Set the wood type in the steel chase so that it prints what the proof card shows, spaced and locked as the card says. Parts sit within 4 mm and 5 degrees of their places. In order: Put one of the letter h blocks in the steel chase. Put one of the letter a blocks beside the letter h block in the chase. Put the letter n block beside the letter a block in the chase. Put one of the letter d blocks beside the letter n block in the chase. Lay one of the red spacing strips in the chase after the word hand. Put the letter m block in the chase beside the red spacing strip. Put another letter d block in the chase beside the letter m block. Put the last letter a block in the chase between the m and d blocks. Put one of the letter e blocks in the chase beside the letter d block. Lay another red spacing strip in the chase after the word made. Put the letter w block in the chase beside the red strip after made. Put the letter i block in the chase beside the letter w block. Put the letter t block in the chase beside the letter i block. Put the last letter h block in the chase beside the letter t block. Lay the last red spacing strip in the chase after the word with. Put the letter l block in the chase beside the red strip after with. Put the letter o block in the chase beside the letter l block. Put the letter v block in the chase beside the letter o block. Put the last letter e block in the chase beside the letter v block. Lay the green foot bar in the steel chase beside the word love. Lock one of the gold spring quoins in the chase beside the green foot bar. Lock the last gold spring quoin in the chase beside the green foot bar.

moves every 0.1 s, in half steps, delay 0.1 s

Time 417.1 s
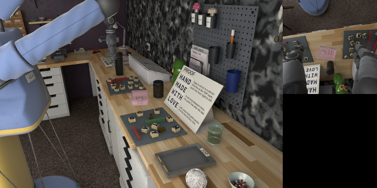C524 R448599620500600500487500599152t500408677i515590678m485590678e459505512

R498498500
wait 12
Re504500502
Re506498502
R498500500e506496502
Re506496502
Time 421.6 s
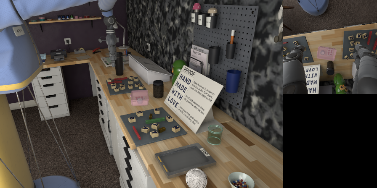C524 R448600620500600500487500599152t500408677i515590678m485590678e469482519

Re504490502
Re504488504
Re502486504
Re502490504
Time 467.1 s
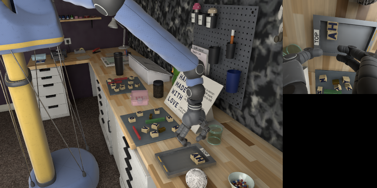C524 R552658472501600500409501459040t500468659i515530660m485531661e469497465

R470488611500446502500e519488519
R470492611500440502500e522494522
R469496611500440502500e524500526
R469496615502440500500e531500532
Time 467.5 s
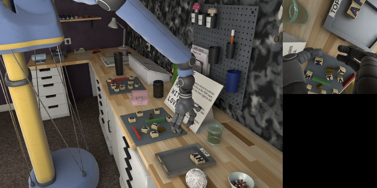C524 R547657493500600499430500428040t500468659i515531660m485531661e471494467

R471494619502438500500e524506530
R471494617500438502500e525518532
R471498615500440502500e531516540
R473500614502440500500e536508545
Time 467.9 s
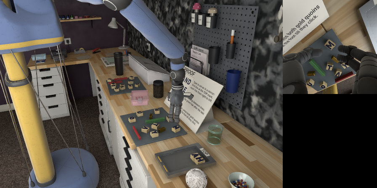C524 R540657522500600499477499403040t500468659i515531660m485531661e477495474

R474502608502442500500e538504551
R477514592500448502500
R485522569500454500500
R489526539500468500500
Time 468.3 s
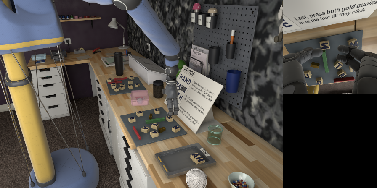C524 R536660541500600499514499401040t500468659i515531660m485531661e483495483

R493522517502480500500
R496514504502490500500
R498504498
R498498500
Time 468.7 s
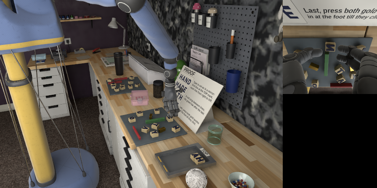C524 R536665544500600500527500404040t500468659i515531660m485531661e486498488

hold
hold
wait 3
R496498498
hold
